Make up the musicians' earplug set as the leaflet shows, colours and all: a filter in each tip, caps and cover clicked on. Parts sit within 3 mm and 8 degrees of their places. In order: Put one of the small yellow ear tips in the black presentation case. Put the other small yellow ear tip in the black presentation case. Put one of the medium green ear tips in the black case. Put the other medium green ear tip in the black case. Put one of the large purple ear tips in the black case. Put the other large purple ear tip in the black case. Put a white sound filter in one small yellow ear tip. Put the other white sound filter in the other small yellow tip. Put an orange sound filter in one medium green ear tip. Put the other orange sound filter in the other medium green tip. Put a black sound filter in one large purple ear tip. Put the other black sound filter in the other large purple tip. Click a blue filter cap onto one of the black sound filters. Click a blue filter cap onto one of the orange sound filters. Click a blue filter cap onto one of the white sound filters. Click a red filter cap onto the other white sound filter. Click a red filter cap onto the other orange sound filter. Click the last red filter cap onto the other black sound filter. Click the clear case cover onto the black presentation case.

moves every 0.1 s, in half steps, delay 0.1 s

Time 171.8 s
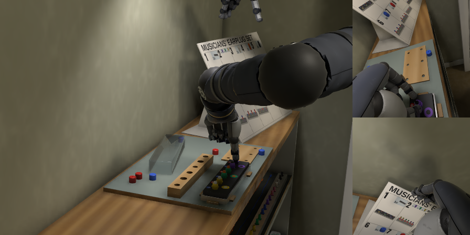C516 R545527604500600500427500568096t515488623i521606624m504606625r487607622l472604602e627503631 L537600534521598504495505400004t515467624i516440626m507456569r490459561l478460555e542535433

Lm500500502r500500502
Lm500500502l500500502
Lr500500502
Lm499499502l500500501
L500494500r500501501
L502482502r500501501
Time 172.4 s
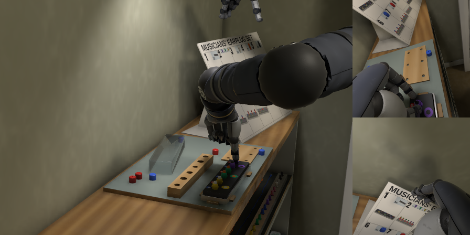C516 R545527604500600500427500568096t515488623i521606624m504606625r487607622l472604602e627503631 L537600534521598504495505400004t515467624i516440626m507457573r490459565l478461560e542535433

L504476506
L508478510
L514484520500502502500
L521494532500506504500t500501500i500499500
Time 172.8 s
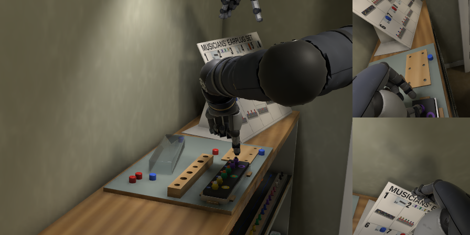C516 R545527604500600500427500568096t515488623i521606624m504606625r487607622l472604602e627503631 L538595535521598504496505400004t515467624i516440626m506456574r490460566l479461560e542534433

L527500541500510506500
L531500543502512508500
L533498545502512510500t500502500i500498500
L533498545502512510500t500501500i500499500
